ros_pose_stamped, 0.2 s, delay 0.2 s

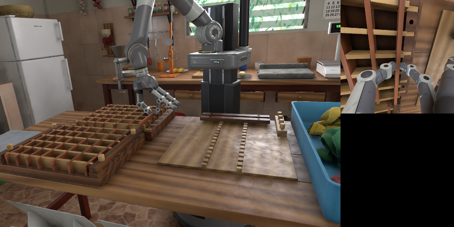R 498 -85 81, -5 19 -98, -27 94 20, 3, tips 0 -13 175, 30 123 159, 0 13 178, -30 122 160. Base. Camera 1355 626 418, -78 -55 -30, -56 82 -6
pose: {position: {x: 0.4983, y: -0.0849, z: 0.0807}, orientation: {x: 0.137, y: -0.986, z: -0.097, w: 0.012}}
gripper: {position: 0.0030}
thumb: {thumb_x: 0.0000, thumb_y: -0.0129, thumb_z: 0.1753}
index: {index_x: 0.0303, index_y: 0.1229, index_z: 0.1587}
middle: {middle_x: 0.0000, middle_y: 0.0134, middle_z: 0.1780}
ring: {ring_x: -0.0303, ring_y: 0.1217, ring_z: 0.1597}
base: {forward: 0.0000, left: 0.0000, turn_left: 0.000}

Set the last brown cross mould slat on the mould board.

pose: {position: {x: 0.4979, y: -0.0806, z: 0.0676}, orientation: {x: 0.138, y: -0.990, z: -0.042, w: 0.003}}
gripper: {position: 0.0000}
thumb: {thumb_x: 0.0000, thumb_y: 0.0081, thumb_z: 0.1646}
index: {index_x: 0.0303, index_y: 0.1259, index_z: 0.1563}
middle: {middle_x: 0.0000, middle_y: -0.0228, middle_z: 0.1579}
ring: {ring_x: -0.0303, ring_y: 0.1259, ring_z: 0.1555}
